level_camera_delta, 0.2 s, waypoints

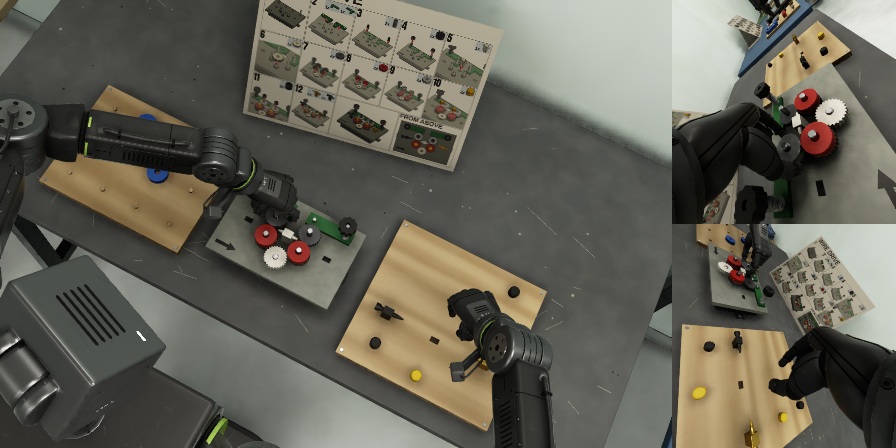R 290 1249 318, 0 100 -1, -30 0 95, 11, tips 13 23 104, 13 56 106, 5 36 63, -8 34 55, -18 33 50. L 0 1331 524, 2 100 0, -99 2 15, 25, tips 13 -14 105, 13 -64 105, 5 -38 53, -8 -35 47, -19 -35 42. Base. Camera 1396, 7 93 36, 100 -8 0

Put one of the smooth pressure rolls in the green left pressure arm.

R500500500500500500499t500500500i500500500m499501500r500500500l500500500 L500500500500500500503t500503500i500497500m500501503r500500501l500501502 B500500500
